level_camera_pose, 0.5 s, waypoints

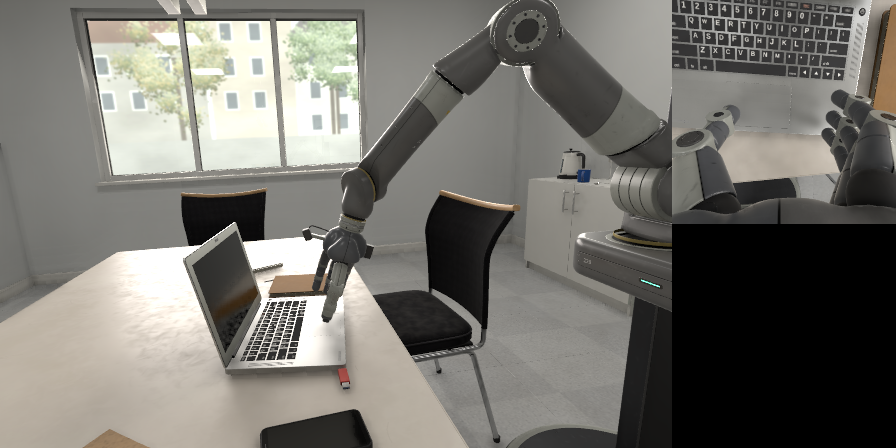R -34 342 799, -33 94 1, -1 -1 100, 120, tips 0 -73 176, 30 70 178, 0 70 178, -30 70 178. Camera 1120, -1 20 98, 100 5 0
R491585450467594501499499600120t500500500i500500500m500500500r500500500

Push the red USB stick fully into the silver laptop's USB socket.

R490585466463592491497508600120i500499500m500499500
